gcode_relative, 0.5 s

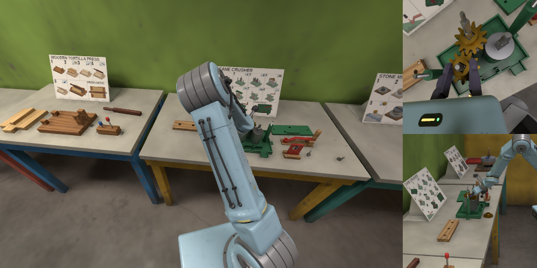R 559 -191 138, 55 -50 -67, -67 -74 0, 31. Base. Camera 19 167 696, 69 -16 -71, -22 -97 0

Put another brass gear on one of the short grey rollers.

G91 G1 X0.1 Y0.5 Z-1.5 A-0.1 B-0.2 C0.0 S0.0
